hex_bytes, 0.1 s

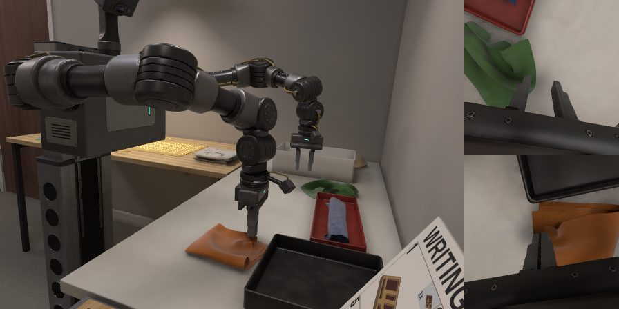R 68 347 702, 2 100 -1, -33 0 -94, 2. L 279 280 1103, 0 100 0, -99 0 13, 34. Base. Camera 1161, 1 22 98, 100 -5 0

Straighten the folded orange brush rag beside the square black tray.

82C80A7FF7F880E803FFF800800800800800800B09800800800
